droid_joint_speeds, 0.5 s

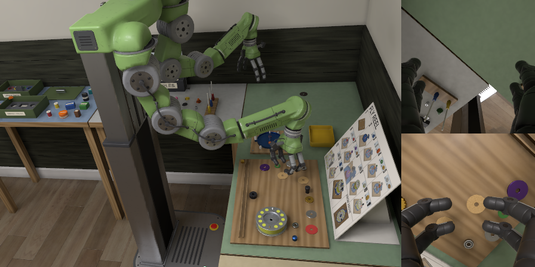R joints -19 17 25 61 113 152 2, 512 -66 64, -15 -12 -98, -67 75 1, 38, tips 18 -27 130, 18 27 131, -18 27 131, -18 -27 130. L joints 49 -27 89 53 116 152 -158, 333 485 179, 0 0 -100, 70 -71 0, 126, tips 18 74 147, 18 -74 147, -18 -74 147, -18 74 147. Torso joints 748. Base. Camera 538 -1178 1041, -24 78 -58, 97 21 -12

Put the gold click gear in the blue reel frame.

[0.33, 0.53, -0.36, -0.46, 0.19, -0.51, -0.23, 0.70, 0.000, 0.000, 0.000, 0.000, 0.000, 0.000, 0.000, 0.000, 0.000, 0.000, 0.000, 0.000, 0.00, 0.00, 0.00, 0.00, 0.00, 0.00, 0.00, 0.00, 0.000, 0.000, 0.000, 0.000, 0.000, 0.000, 0.000, 0.000, 0.000, 0.000, 0.000, 0.000, 0.000, 0.000, 0.000, 0.000]
